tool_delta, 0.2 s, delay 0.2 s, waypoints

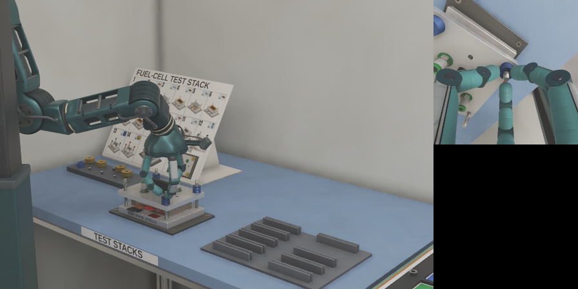R -116 552 1542, -1 100 3, -58 1 -81, 17, tips 0 -18 150, 14 8 149, -14 8 149. Base. Camera 641, 0 27 96, 100 0 0

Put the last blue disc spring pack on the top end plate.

R467487476500500500514t500494503i507504503m493504503 B500500500
